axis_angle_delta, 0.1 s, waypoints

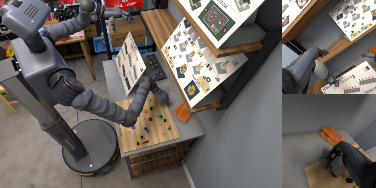R 608 -279 42, 23 8 -97, 33 -94 0, 0, tips 17 36 106, 19 53 108, 7 44 66, -10 40 58, -21 40 53. L 511 46 491, 38 -16 -91, -85 34 -41, 96, tips 15 12 123, 21 -106 124, 4 -106 125, -13 -107 122, -28 -104 102. Base. Camera 74 -769 1082, 33 48 -81, 82 -57 -1

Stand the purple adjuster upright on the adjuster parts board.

right position: -1.0 -0.1 0.0; rotation: -0.01 0.09 1.00 8.0; gripper: 0.0; thumb: 0.1 0.3 -0.1; index: 0.1 -0.4 -0.2; middle: 0.0 0.0 0.0; ring: 0.1 -0.1 0.0; little: 0.0 0.0 0.0
left position: 0.0 0.0 0.0; rotation: 0.27 0.74 0.62 0.4
base: 0.0 0.0 0.0
